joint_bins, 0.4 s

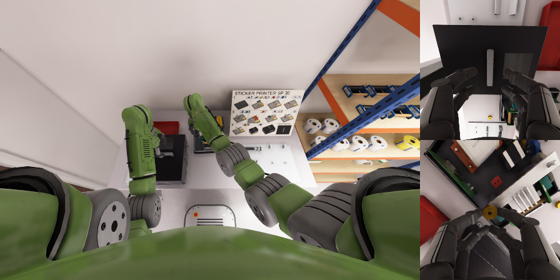R joints -30 28 27 43 139 120 -66, 554 72 112, 1 0 -100, -57 -82 0, 19, tips 19 -17 146, 18 18 146, -18 4 146, -18 -8 146. L joints 10 -38 82 69 119 149 -70, 413 254 188, 0 0 -100, 100 0 0, 46, tips 18 31 147, 18 -31 146, -18 -31 147, -18 31 146. Torso joints 845. Base. Head 0 60. Camera 101 1 824, 50 0 -87, 0 -100 0

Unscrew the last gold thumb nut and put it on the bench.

129 122 137 124 128 128 68 9 128 128 128 128 129 129 128 128 128 128 128 128 128 128 128 128 128 128 128 94 128 128 128 128 128 128 128 128 128 128 128 128 128 128 128 128 128 128
